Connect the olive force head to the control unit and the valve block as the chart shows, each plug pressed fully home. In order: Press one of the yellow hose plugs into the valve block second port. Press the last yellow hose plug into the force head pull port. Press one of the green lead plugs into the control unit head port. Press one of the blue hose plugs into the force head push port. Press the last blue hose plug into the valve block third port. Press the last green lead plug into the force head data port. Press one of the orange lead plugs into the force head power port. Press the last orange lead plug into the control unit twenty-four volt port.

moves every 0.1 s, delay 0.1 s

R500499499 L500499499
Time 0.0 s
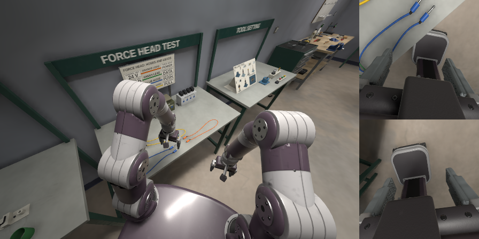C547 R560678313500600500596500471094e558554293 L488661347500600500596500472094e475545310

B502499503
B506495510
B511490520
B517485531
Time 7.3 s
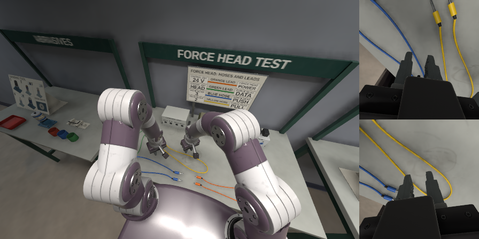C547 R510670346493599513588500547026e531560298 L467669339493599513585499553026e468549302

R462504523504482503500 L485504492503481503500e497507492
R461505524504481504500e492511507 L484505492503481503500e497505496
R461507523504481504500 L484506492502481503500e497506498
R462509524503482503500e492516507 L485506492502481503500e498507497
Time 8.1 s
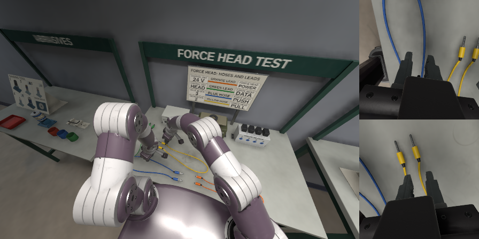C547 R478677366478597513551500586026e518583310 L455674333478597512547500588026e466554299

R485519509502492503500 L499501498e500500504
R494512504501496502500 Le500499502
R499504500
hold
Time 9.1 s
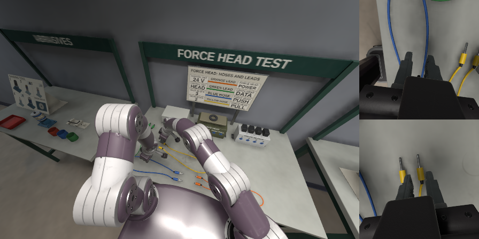C547 R472684370473596512542500591026e517590312 L454675333477597511544500590026e466554300

hold
L501499499
hold
R501505499500500499500
R502516498500502498500
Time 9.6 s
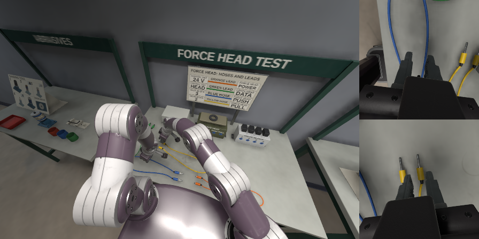C547 R472684370474596512542500591026e516591313 L454675333477597511544500590026e466554300

R502521498499502498500
R501519499
R501514500
R501509499
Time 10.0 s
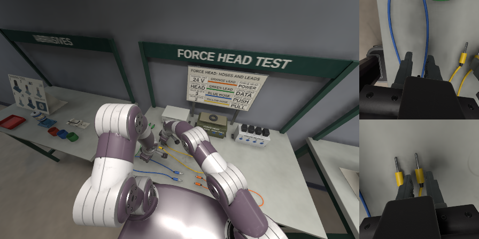C547 R473692370476596511544501590026e515598314 L454675333477597511544500590026e466554300

R501505499
R500502499
R500500499
hold
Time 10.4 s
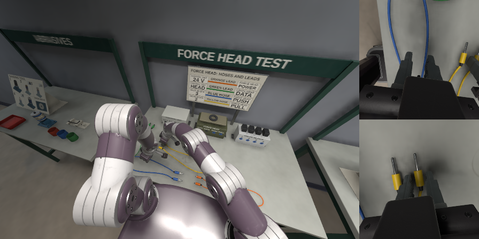C547 R473695370476596511544500590026e515599314 L454675333477597511544500590026e466554300

R501499499
hold
hold
R500499499500500500474
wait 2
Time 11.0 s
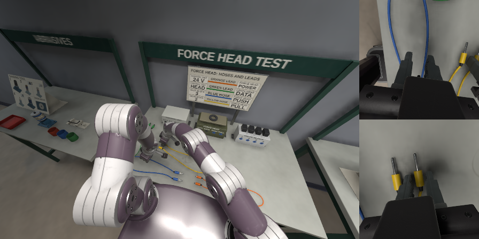C547 R473695370476596511544500590014e515599314 L454675333477597511544500590026e466554300

hold
R502494500501502500500
R505486502501504500500
R510479509500507500500 L503500504
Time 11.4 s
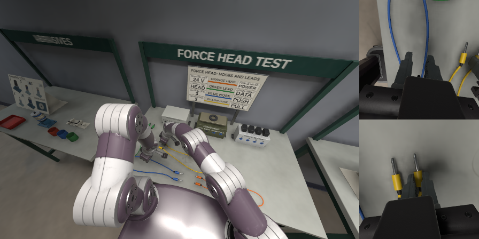C547 R473694370476596512545500589014e515598314 L454675333477597511544500590026e466554300

R518475517499511499500 L508501513
R525475525499513499500 L514503525
R529478529500514500500e508498505 L519505537e511507535
R530482530500514500500 L522507544
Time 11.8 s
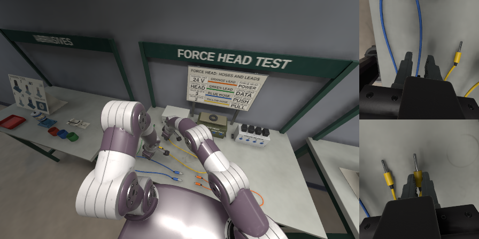C547 R481684379479597515559500581014e521594316 L458676341477597511544500590026e469556310

R530485530500514500500 L522510544
R528488527500512499500 L519512538
R523490521500509499500 L514514527
R515493513501506500500 L509511516
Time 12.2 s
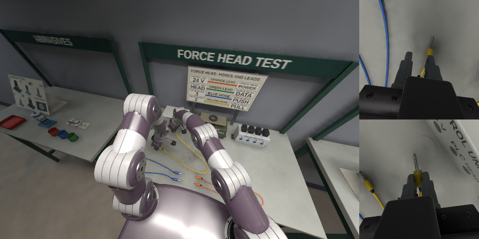C547 R493679391482597518573500568014e526599320 L466682357477597511544501590026e474564322

R506497505501503500500 L504505506
hold
hold
R501499498
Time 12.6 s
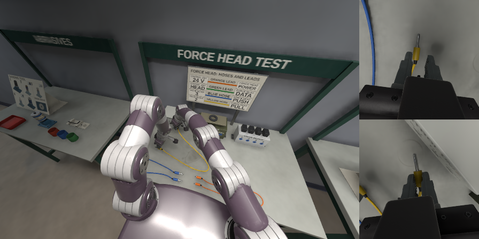C547 R495678394483597520576500565014e527600320 L468684360477597511544500590026e474565324

hold
L501500499
L500509496499498498500
L499519493498496497500
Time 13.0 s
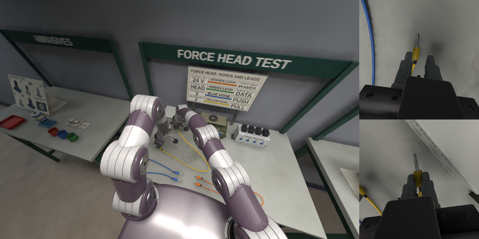C547 R495678394483597519576500565014e527600320 L468685360478597511544500590026e474567324

L499521495499496497500
L500517498
L501511498
L501507498
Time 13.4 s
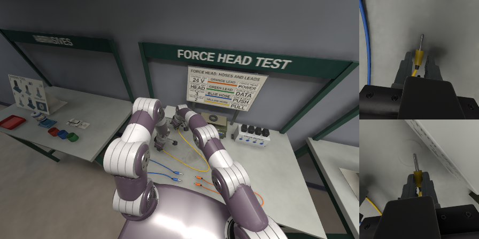C547 R495678393483597519576500565014e527600320 L467693359480598508540500592026e474573327

L501504499
hold
hold
hold
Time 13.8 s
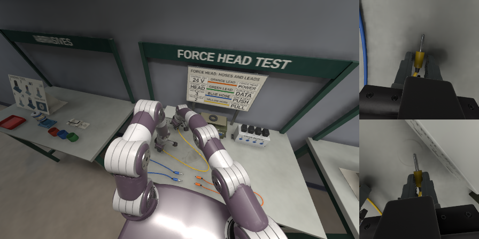C547 R495678393483597519576500565014e527600320 L467695359480598509540500592026e474574328

L500499498500500500474
hold
hold
L501499499
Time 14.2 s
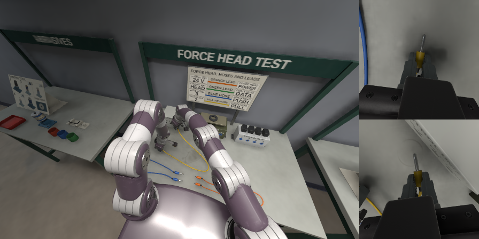C547 R495678393483597519576500565014e527600320 L467695359480598509540500592014e474574328

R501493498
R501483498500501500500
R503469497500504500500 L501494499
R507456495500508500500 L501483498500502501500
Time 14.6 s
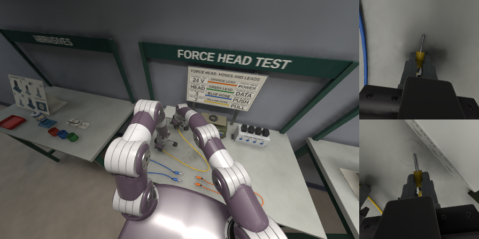C547 R495673393484597520577500564014e528595319 L467695359480598509540500592013e474573328

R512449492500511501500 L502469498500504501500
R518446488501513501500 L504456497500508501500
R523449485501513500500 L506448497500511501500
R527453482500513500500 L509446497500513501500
